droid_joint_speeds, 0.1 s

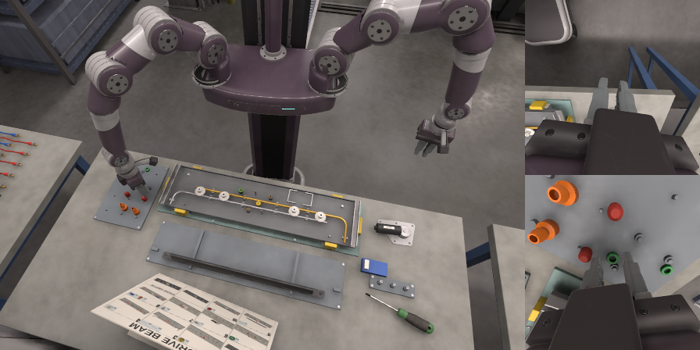R joints 43 51 44 70 0 16 9, 342 -448 29, -1 1 -100, -78 -62 0, 31. L joints 73 38 17 108 1 17 90, 165 533 162, 0 -1 -100, 27 96 -1, 16. Torso joints 883. Base. Camera 805 87 1015, -49 -8 -87, -12 99 -2

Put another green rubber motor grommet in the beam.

[-0.01, 0.19, -0.02, -0.13, 0.00, -0.04, 0.01, 0.67, 0.00, 0.00, 0.00, 0.00, 0.00, 0.00, 0.00, 0.84, 0.000, 0.000, 0.000, 0.00]
